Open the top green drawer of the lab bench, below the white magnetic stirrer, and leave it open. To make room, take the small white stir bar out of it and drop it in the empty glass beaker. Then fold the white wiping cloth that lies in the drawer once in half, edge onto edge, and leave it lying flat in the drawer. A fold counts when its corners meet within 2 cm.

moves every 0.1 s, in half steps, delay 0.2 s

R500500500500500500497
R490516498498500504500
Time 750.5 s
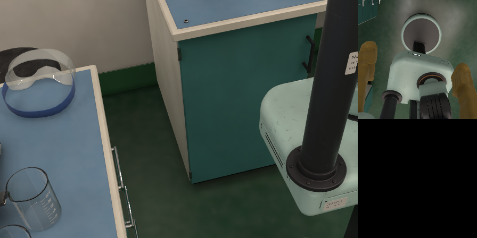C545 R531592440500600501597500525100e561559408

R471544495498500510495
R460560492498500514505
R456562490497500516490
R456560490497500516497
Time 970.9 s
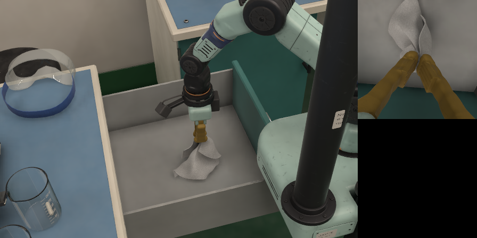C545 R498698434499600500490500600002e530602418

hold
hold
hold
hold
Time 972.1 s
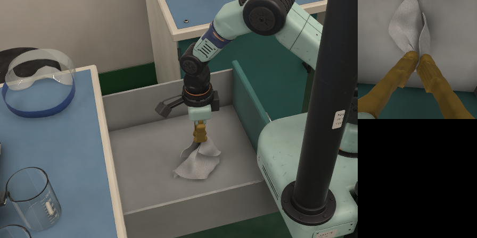C545 R498698435499600500490500599002e530602418

R492500525500498500500
R491500524500496500500
R491500524
R491500524502498501500
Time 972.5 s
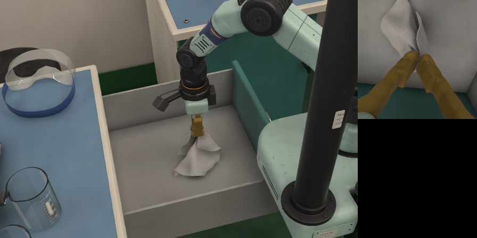C545 R497698440499600499488501599002e530604420

R493502523502498501500
R493504523
R492506521500498500500
R491508520500496500500
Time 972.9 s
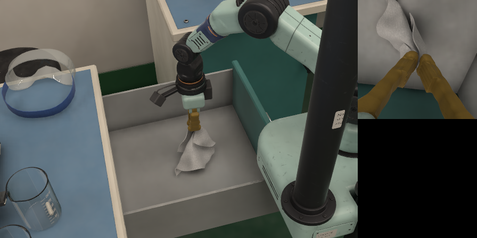C545 R495698444499600499487501599002e529607423

R491512518
R494514517502498501500
R496514518502498501500
R496514518502496501500
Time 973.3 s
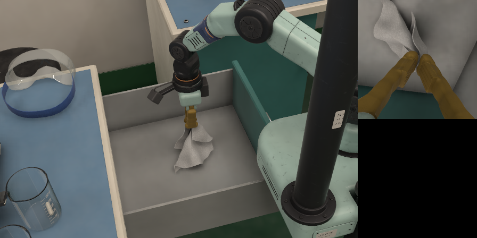C545 R493700448499600499485501599002e528611425

R494514517
R494514517500498500500
R494516517500498500500
R494516517500498500500
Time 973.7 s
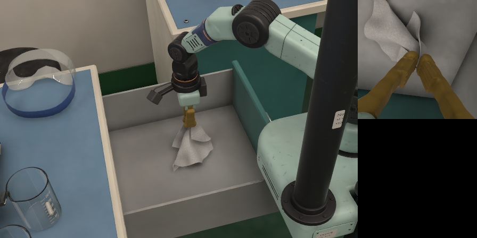C545 R492703452499600500483500598002e527615427

R492518516502496501500
R491520514
R491520514
R493520514
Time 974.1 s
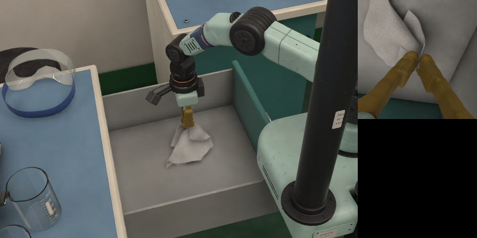C545 R490707455499600500480500598002e526621429

R495522515500498500500
R496522514
R498522513
R497522512
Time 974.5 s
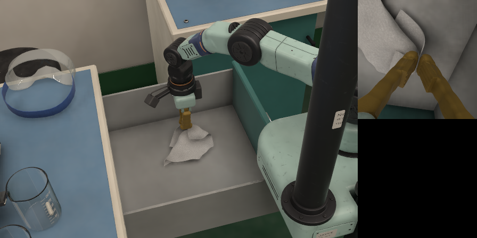C545 R489711458499600499479500598002e525628431

R497520512
R497514507
hold
R500500500500498500500
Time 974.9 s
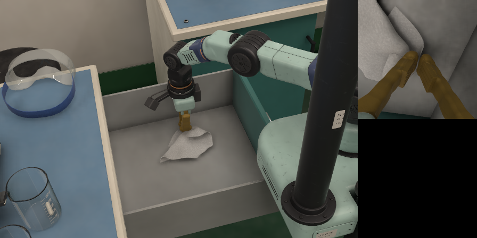C545 R489716461499600499479500598002e525636432

hold
hold
hold
hold
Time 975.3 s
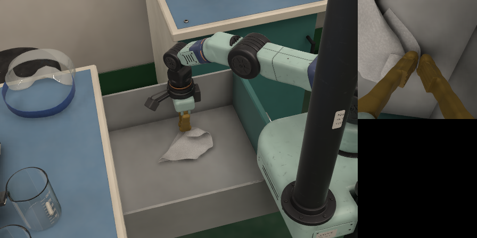C545 R488716461499600500479500598002e526637432

hold
hold
hold
hold
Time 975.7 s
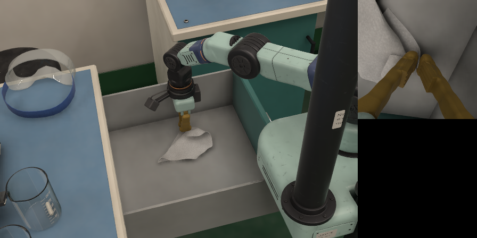C545 R488716461499600500479500598002e526637432

hold
hold
hold
hold
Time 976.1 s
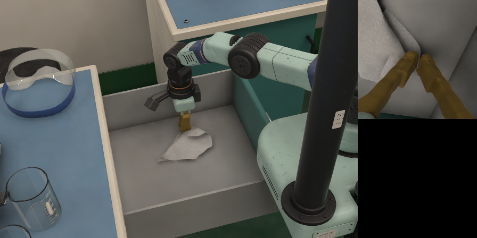C545 R488716461499600500479500598002e526637432

hold
hold
hold
hold
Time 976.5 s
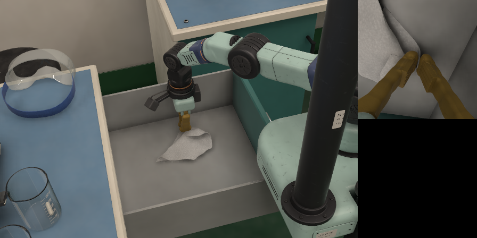C545 R488716461499600500479500598002e526637432

hold
R500500500500500500514
R500500500499500502522
hold
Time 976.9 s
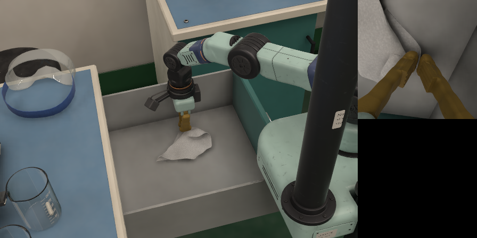C545 R488716461499600500479500598002e526637432

hold
hold
hold
hold
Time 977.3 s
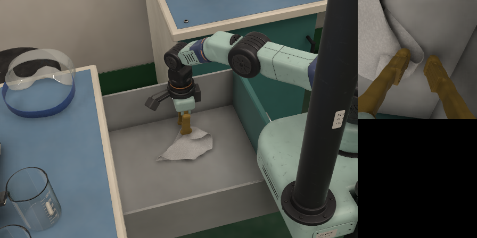C545 R488716461499600499479500598024e526637432

R502498501500500500503
R502484501
R502468501500500500503
R504460500
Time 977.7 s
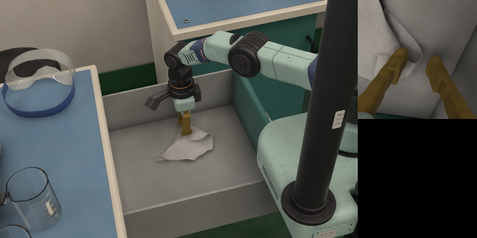C545 R488715461499600499479501598027e526637432

R509462500500498500512
R514464498
R518464495499500497512
R521464492499500497500
